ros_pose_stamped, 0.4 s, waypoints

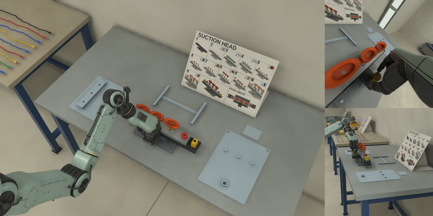R 605 246 112, 0 0 -100, 71 -70 0, 22, tips 19 27 149, 21 85 150, 8 52 86, -14 50 76. Base. Camera 359 -464 1326, 24 54 -81, 89 -45 -4
pose: {position: {x: 0.6055, y: 0.2461, z: 0.1120}, orientation: {x: -0.922, y: -0.387, z: 0.001, w: 0.000}}
gripper: {position: 0.0220}
thumb: {thumb_x: 0.0189, thumb_y: 0.0274, thumb_z: 0.1486}
index: {index_x: 0.0211, index_y: 0.0853, index_z: 0.1500}
middle: {middle_x: 0.0083, middle_y: 0.0517, middle_z: 0.0862}
ring: {ring_x: -0.0135, ring_y: 0.0495, ring_z: 0.0758}
base: {forward: 0.0000, left: 0.0000, turn_left: 0.000}

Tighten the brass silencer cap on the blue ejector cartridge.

pose: {position: {x: 0.5933, y: 0.2360, z: 0.1127}, orientation: {x: -0.943, y: -0.334, z: 0.000, w: 0.000}}
gripper: {position: 0.0210}
thumb: {thumb_x: 0.0191, thumb_y: 0.0277, thumb_z: 0.1485}
index: {index_x: 0.0206, index_y: 0.0843, index_z: 0.1501}
middle: {middle_x: 0.0083, middle_y: 0.0525, middle_z: 0.0891}
ring: {ring_x: -0.0136, ring_y: 0.0489, ring_z: 0.0791}
